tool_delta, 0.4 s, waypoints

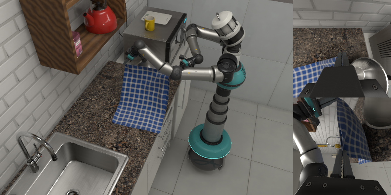R 144 1102 1338, -85 20 -48, 18 98 10, 3. L -139 1080 1437, -43 83 37, 38 -20 90, 2. Camera 2241, 0 70 72, 100 0 0

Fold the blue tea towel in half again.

R506464487504501500497 L521517471497503499502
